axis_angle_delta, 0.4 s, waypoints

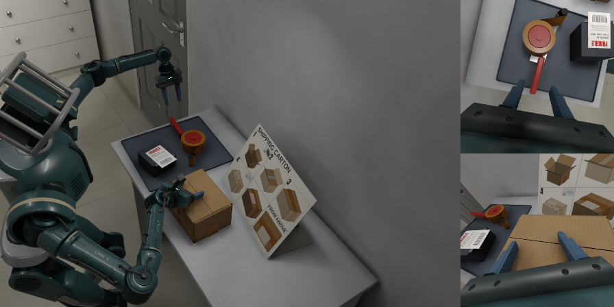R 493 15 139, 63 60 -49, 69 -72 0, 80. L 489 520 167, 13 -35 -93, -94 -33 0, 51. Base. Camera 350 -1011 1327, 19 69 -70, 98 -22 5

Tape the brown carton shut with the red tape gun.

right position: 0.0 0.0 -0.4; rotation: -0.54 0.79 -0.29 0.7
left position: 0.3 -0.9 -4.2; rotation: -0.96 -0.29 -0.06 15.5; gripper: 4.6
base: 0.0 0.0 0.0
